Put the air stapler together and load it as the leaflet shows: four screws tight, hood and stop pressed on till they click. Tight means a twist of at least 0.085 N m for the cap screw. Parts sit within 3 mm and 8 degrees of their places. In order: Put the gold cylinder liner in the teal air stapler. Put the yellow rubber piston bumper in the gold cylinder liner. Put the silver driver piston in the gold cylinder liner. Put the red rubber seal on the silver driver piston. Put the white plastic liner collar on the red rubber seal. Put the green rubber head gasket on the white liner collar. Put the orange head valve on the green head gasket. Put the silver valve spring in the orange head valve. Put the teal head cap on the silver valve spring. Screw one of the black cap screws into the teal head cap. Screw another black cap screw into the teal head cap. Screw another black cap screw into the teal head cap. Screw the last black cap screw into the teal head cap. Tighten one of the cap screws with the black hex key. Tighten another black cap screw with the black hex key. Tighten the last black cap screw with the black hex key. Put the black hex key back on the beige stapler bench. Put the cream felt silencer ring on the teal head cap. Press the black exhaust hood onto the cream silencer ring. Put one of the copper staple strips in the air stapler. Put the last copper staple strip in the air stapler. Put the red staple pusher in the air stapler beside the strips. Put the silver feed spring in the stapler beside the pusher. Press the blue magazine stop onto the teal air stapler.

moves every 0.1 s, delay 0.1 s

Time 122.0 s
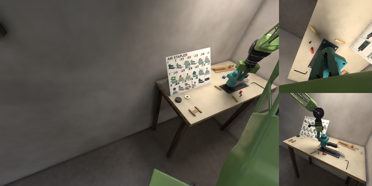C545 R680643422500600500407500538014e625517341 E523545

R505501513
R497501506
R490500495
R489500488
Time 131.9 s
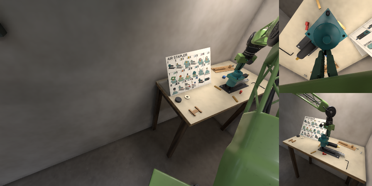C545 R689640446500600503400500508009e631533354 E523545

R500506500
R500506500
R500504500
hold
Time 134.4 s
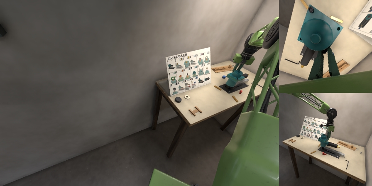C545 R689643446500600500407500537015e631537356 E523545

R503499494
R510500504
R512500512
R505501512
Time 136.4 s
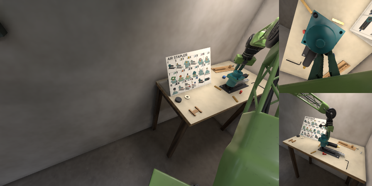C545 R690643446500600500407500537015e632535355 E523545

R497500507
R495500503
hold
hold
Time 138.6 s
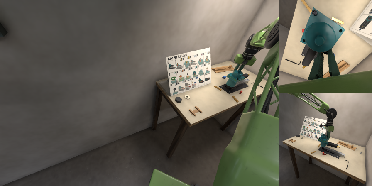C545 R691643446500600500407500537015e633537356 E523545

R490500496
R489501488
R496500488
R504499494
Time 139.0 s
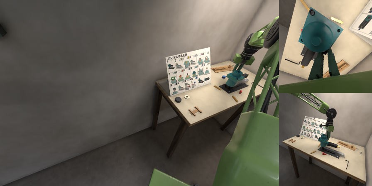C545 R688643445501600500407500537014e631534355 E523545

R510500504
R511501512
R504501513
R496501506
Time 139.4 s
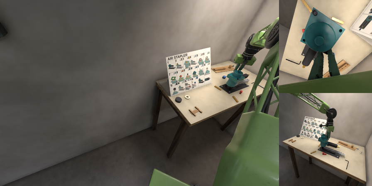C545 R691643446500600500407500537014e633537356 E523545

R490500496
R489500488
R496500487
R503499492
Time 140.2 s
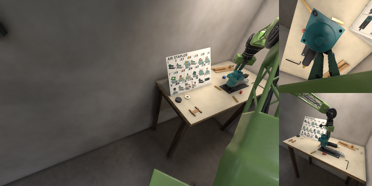C545 R691643447499600500407500537014e633538357 E523545

R495501499
R496501492
R498500492
hold
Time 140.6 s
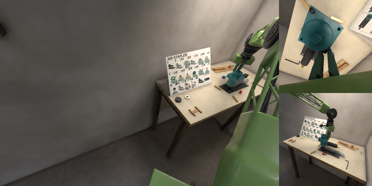C545 R689643446500600500407500537013e632536356 E523545

hold
hold
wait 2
R500495500
R500490500
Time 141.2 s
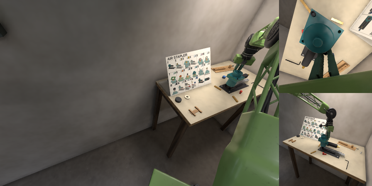C545 R689643446500600500407500537013e631535355 E523545

R500487500
R500489500
R500494500
hold
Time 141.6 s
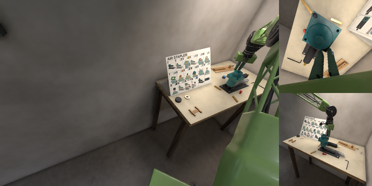C545 R689638446500600500407500537013e631534354 E523545

hold
B501499500
B506494500
B514486500
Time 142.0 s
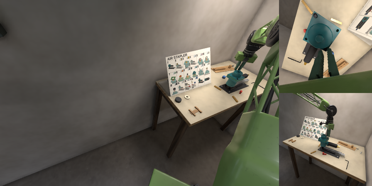C545 R689638446500600500407500537013e631534354 E523545

R501501500 B524477500
B533469500
B540463501
B544458501
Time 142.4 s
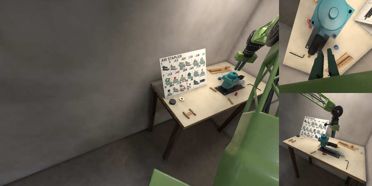C545 R689638446500600500407500537013e628534353 E523545

B545456500
B544458500
B541462500
B535466501
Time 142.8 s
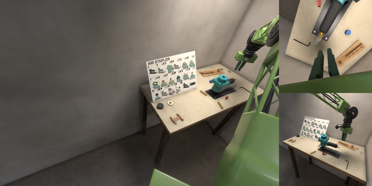C545 R689638445500600500407500538013e628534353 E523545

B528473500
B519483500
hold
hold
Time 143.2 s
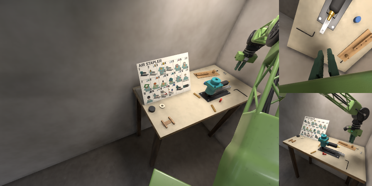C545 R689638445500600500407500537013e630534354 E523545

hold
hold
hold
hold
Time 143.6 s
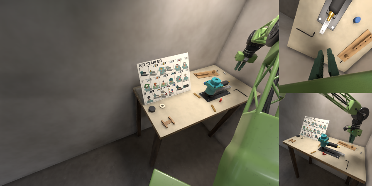C545 R689638446500600500407500537013e631534354 E523545

hold
R501505508501504499500
R502511518503509498507
R503520534506515497500
R505526546508521495500
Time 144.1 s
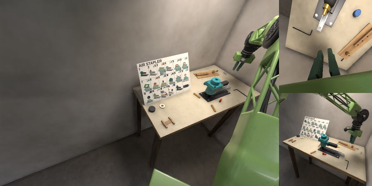C545 R690641451502600503411501546019e631536356 E523545

R506532555509525494500
R507534557509527493500
R508532557509527491500
R508533556508527490500
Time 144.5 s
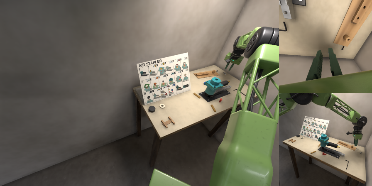C545 R693654473514598512434500575020e631553369 E523545

R507530550507524490500
R507526544505522491500
R506520536504518492500
R505517527503513494500
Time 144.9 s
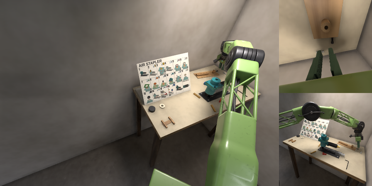C545 R696666494530595512463500593020e628578383 E523545

R503509516502508496500
hold
hold
R501499500
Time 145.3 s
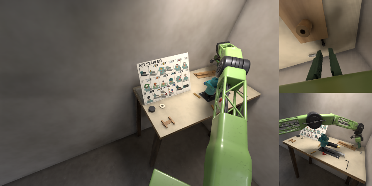C545 R696670499535593510472500596020e626594389 E523545

hold
R500501500
hold
hold
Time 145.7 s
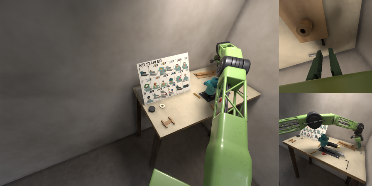C545 R697669499536593510472500596020e626594389 E523545

hold
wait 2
R499500499
hold
hold
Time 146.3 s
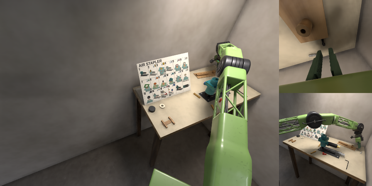C545 R696670499536593510472500596020e626593389 E523545

hold
R500504500500501499497
R500509499500502499500
R500515499500502500500
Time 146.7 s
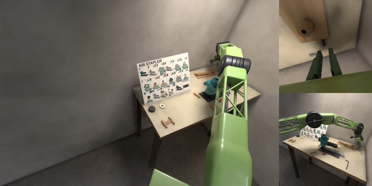C545 R696670499536593510473500596018e626593389 E523545

R500516499
R500513499
R500507499
R500503500
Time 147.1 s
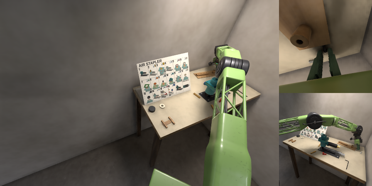C545 R696676499536593510474500597017e626595390 E523545

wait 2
R500502500500501500492
R500502500500501500492
R500502500500500500492
R500501500500500500491
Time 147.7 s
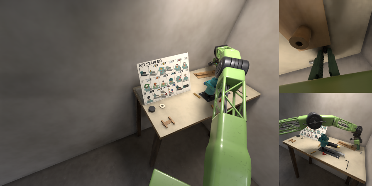C545 R696676499537593509475500597010e626595390 E523545

hold
hold
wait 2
R501499500
R501496500
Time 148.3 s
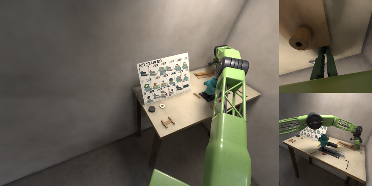C545 R696676499537593509475500597009e626595390 E523545

R501489500500499500500
R500483499500497500500
R500483495500491500500
R500486490500484500500
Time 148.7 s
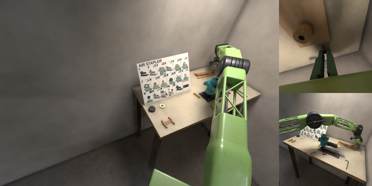C545 R696672499536593510473500596009e626593389 E523545

R499492484500476500500
R497498481500470501500
R497501480500469501500
R498502481500471501500
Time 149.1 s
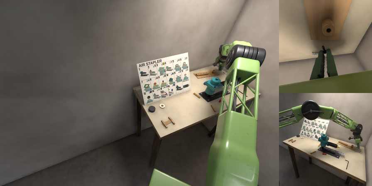C545 R696669493532592521443500582009e627573381 E523545

R497502482500473500500
R497501483500474500500
R497501483500475500500
R498501483500475501500
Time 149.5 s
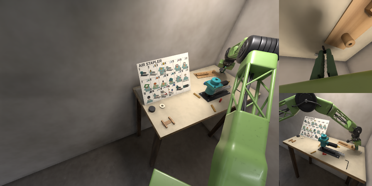C545 R695670485521592532415501553009e631561373 E523545

R496502484499474501500
R497501483500474500500
R496502482500474500500
R496502481500474500500
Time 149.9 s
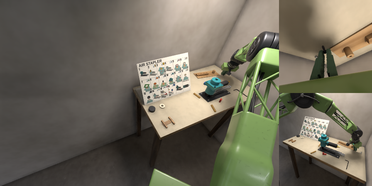C545 R693670478507593537402500518009e636556368 E523545

R497503480499473501500
R497501478500471501500
R496502477500468500500
R496502475500467500500
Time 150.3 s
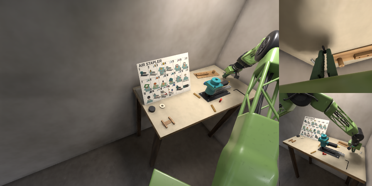C545 R692671469492593537402500478009e641554363 E523545

R496503475499468500500
R497505476499470500500
R498507481500476501500
R498510488500486501500
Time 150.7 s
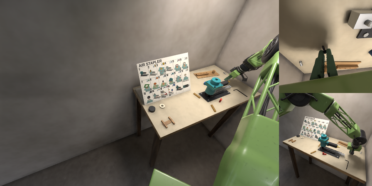C545 R690672459477593529423501437009e646555360 E523545

R499510494500493500500
R499507498
hold
hold
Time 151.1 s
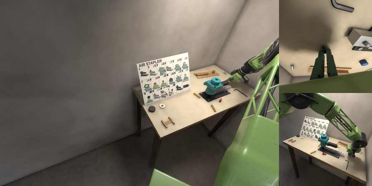C545 R690676455472592526433500426009e648557360 E523545

hold
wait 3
R500500500500500500514
R500500500500500500506
hold
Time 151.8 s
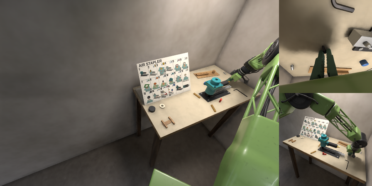C545 R690676455472592526432501426015e648557360 E523545

hold
hold
hold
R500499500499500499500
R501497500498500498500
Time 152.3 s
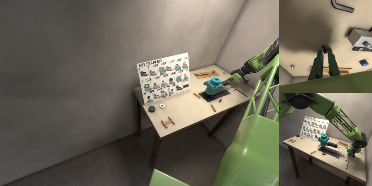C545 R690676455473593525432500426015e648557360 E523545

R502495499494500493500
R503496497488500488505
R502497497484500483500
R505500496481500479500
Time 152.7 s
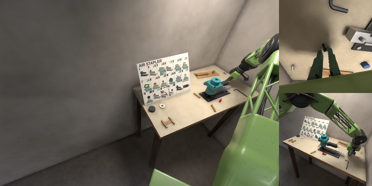C545 R691674454484598514432500426020e644556362 E523545

R505499495480500477500
R506499495478500476500
R507497494478500475500
R506496496478500475500
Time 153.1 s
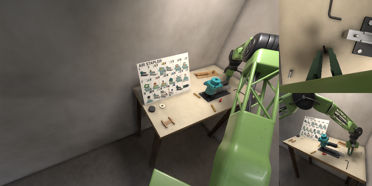C545 R693674452516598485432500426020e633559371 E523545

R505494496478500475500
R505494496479500476500
R504495497483500481500
R502495498489500487500
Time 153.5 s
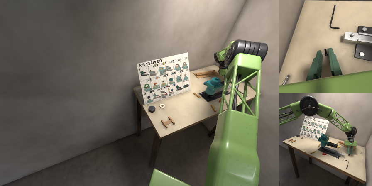C545 R695672450546579458432500426020e623570381 E523545

R501498499494500493500
R500498500497500497500
hold
hold
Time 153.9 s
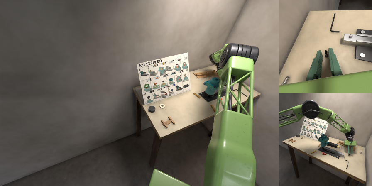C545 R695671450552571452432500426020e621575385 E523545

hold
hold
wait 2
R500505500500499500497
R500509500
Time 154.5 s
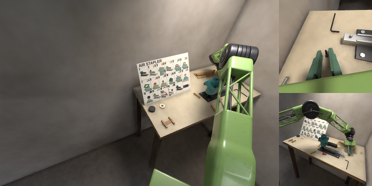C545 R695671450552571452432500426020e621575385 E523545

R500510501500499500500
R500507501500499500500
R500504500
hold
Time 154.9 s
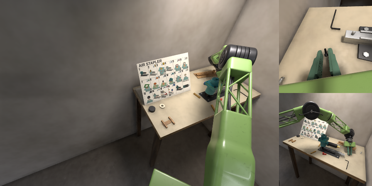C545 R695674450553570453434500425017e621577386 E523545

hold
R500501500500500500484
hold
hold
hold
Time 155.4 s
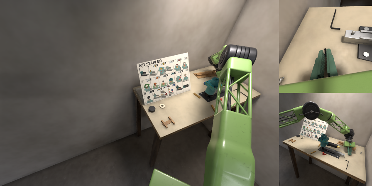C545 R695675450553570453434500425009e620577386 E523545

hold
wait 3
R500495500
R499488499501500501500
R495477495503499503500
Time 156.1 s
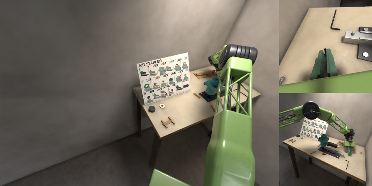C545 R695673450553571453434500425009e620576386 E523545

R490469491506498507500
R483468486509497511500
R478473483511497514500
R475475480512497516500
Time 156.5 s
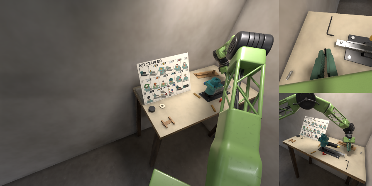C545 R690662446546580462436500423009e619559378 E523545

R473473478514496519500
R471472476515496520500
R468472475515496522500
R465475474515495524500
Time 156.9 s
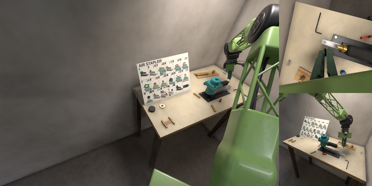C545 R678650436525595482441501419009e618533362 E523545

R465477472516495525500
R464482472515495525500
R465487472514495524500
R465490472514494525500
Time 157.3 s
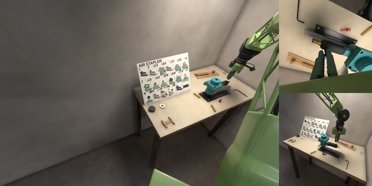C545 R663642425492600505447500415009e618514342 E523545

R463489471514494526500
R464489471513495526500
R469493475511496523500
R477498481509496518500
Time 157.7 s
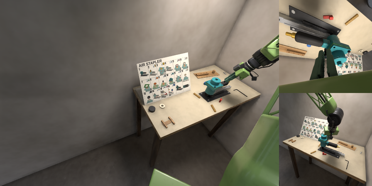C545 R647637413458588522454500411009e622506329 E523545

R487503490505497511500
R495505496502499505500
hold
hold
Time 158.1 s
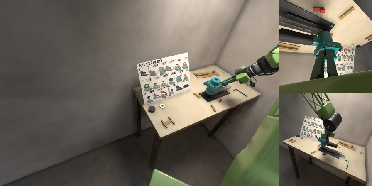C545 R642638409446580526456500410009e626507327 E523545

hold
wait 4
R500500500500500499500
R500500501499500498500
hold
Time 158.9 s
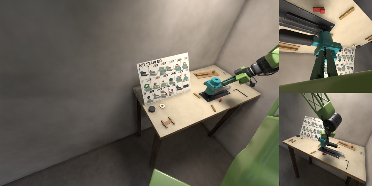C545 R643638409447580526456500410009e626507327 E523545

hold
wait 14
R500500501
hold
R500500500
